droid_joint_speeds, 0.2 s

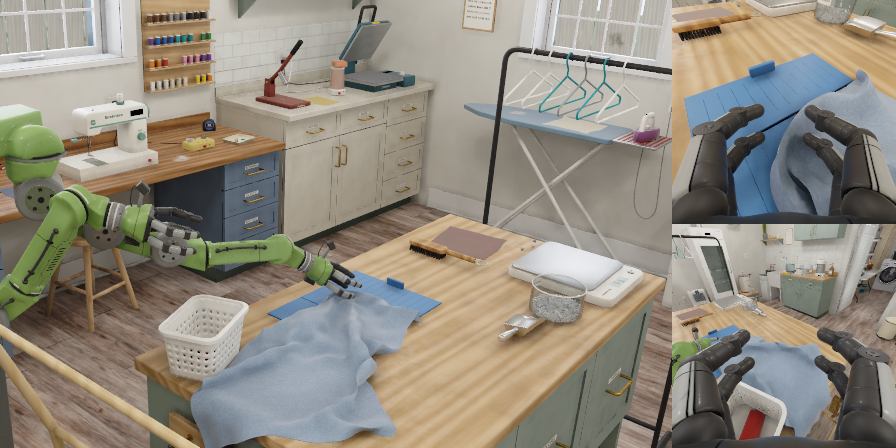R joints -52 17 50 80 149 85 -111, 504 307 1285, 67 70 -24, 72 -69 1, 74, tips 18 -45 147, 18 45 146, -18 45 146, -18 -45 146. L joints 62 55 -2 34 18 -34 88, 478 910 950, 47 72 -52, 84 -55 0, 44, tips 19 30 147, 18 -30 147, -18 -31 146, -18 31 146. Torso joints 713. Camera 1706 -711 1924, -58 73 -36, 77 64 5

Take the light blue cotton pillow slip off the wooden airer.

[0.00, 0.00, 0.00, 0.00, 0.00, 0.00, 0.00, 0.41, 0.000, 0.000, 0.000, 0.000, 0.000, 0.000, 0.000, 0.000, 0.000, 0.000, 0.000, 0.000, 0.00, -0.14, 0.13, 0.18, 0.01, -0.20, 0.11, 0.62, 0.000, 0.011, 0.000, 0.000, -0.013, 0.000, 0.000, -0.012, 0.000, 0.000, 0.011, 0.001, 0.000]
